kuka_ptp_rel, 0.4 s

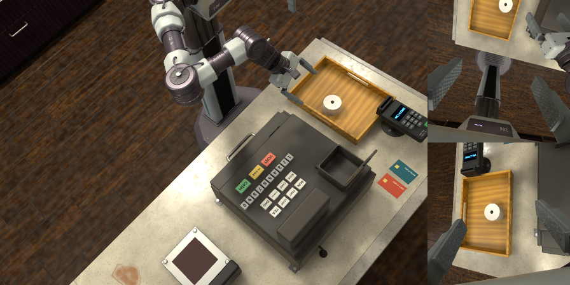R joints 93 38 -86 121 -67 -23 158, 554 -76 1187, 50 35 -79, 25 -94 -25, 104. L joints 146 8 -110 88 -84 55 163, 444 47 1431, 0 0 -100, 0 -100 0, 104. Torso joints 901. Camera 1054 -724 2412, -43 21 -88, 70 69 -18

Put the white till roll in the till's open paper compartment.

R: PTP_REL {A1 8.24, A2 -6.91, A3 -9.91, A4 0.59, A5 1.02, A6 -5.22, A7 0.03}
L: PTP_REL {A1 0.31, A2 -0.26, A3 -0.33, A4 -0.53, A5 -0.25, A6 0.43, A7 -0.63}
SET_torso({t1 -2.4})
